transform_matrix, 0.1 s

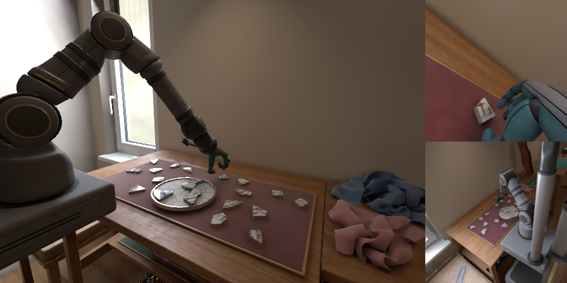R 511 -212 826, 7 -2 -100, 92 -38 7, 22, tips 13 15 91, 13 63 91, 5 37 62. Base. Camera -101 -534 1096, 85 49 -22, 50 -87 1
matrix: 0.382 0.922 0.066 0.511 0.924 -0.381 -0.023 -0.212 0.004 0.070 -0.998 0.826; gripper: 0.022; thumb: 0.013 0.015 0.091; index: 0.013 0.063 0.091; middle: 0.005 0.037 0.062
base: 0.000 0.000 0.000

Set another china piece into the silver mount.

matrix: 0.636 0.771 0.015 0.534 0.771 -0.636 -0.014 -0.217 -0.001 0.020 -1.000 0.818; index: 0.013 0.062 0.091
